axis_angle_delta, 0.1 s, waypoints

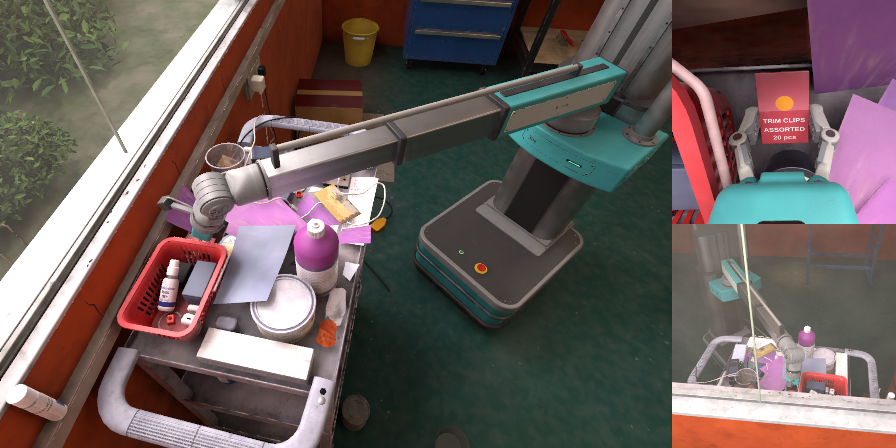R 1073 -289 792, 25 -28 -93, -76 -65 -1, 45. Camera 1161 299 1505, -41 -48 -77, -78 62 2

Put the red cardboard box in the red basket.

position: -0.1 0.1 0.1; rotation: 0.12 -0.42 0.90 1.1; gripper: 3.6
